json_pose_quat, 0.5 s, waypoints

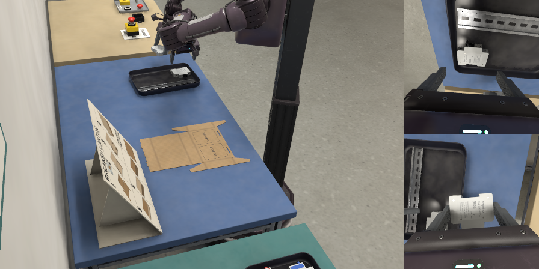R 526 -230 107, 27 26 -93, 68 -73 0, 86. L 395 -161 99, 24 -36 -90, 84 54 0, 106. Base. Camera 17 1673 1029, 12 -80 -59, -98 -17 4
{"right": {"position": [0.526, -0.230, 0.107], "rotation": [0.071, -0.914, -0.357, -0.178], "gripper": 0.086}, "left": {"position": [0.395, -0.161, 0.099], "rotation": [0.197, 0.468, 0.855, -0.105], "gripper": 0.106}, "base": [0.000, 0.000, 0.000]}

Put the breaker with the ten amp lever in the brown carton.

{"right": {"position": [0.507, -0.268, 0.112], "rotation": [0.113, -0.793, -0.579, -0.153], "gripper": 0.072}, "left": {"rotation": [0.198, 0.468, 0.855, -0.106]}, "base": [-0.001, 0.001, 0.001]}
